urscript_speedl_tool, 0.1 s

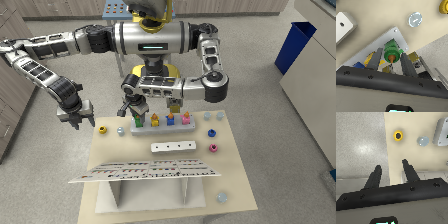R -321 627 389, 0 100 0, 96 0 26, 52. L -120 680 465, 0 100 0, -74 0 67, 46. Base. Camera 1614, 2 81 59, 100 -2 0

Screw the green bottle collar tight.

speedl(in_tool([0.000, 0.000, 0.000, 0.00, 0.00, 0.00]), a=5) # right
rq_move(134) # right
speedl(in_tool([0.003, -0.002, 0.002, -0.01, 0.00, -2.03]), a=5) # left
rq_move(148) # left
set_base([0.000, 0.000, 0.00])
